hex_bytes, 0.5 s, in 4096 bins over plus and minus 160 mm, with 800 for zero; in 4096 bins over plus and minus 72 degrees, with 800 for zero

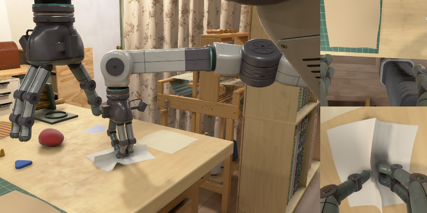R -109 343 820, 0 100 -1, 57 -1 -82, 12, tips 0 -14 142, 12 15 144, -12 15 144. L -158 152 502, 0 100 0, 59 0 81, 126, tips 0 75 145, 12 -74 147, -12 -74 147. Camera 1238, 0 26 97, 100 0 0

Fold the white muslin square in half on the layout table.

7FC7CB7C8800800800F8E8008277FB8007D17FA8007D17FA800800800800800800000800800800800800800800800800
